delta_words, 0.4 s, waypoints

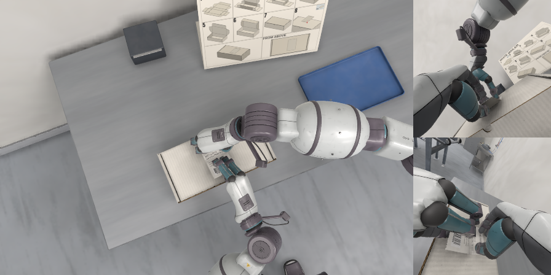R 20 979 148, 0 100 1, -100 0 -7, 27, tips 21 34 153, 30 82 155, 6 82 154. L 52 957 84, -45 63 63, 26 77 -59, 23, tips 22 -33 153, 30 -77 155, 5 -77 154. Base. Camera 1079, 0 98 18, 100 0 0

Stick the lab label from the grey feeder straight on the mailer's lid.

R right 1 down 2 away 1 tipaway 0 open 1t499498500i501500500m500500500 L right 0 close 3t498496500i500500500m500500500 B500500500
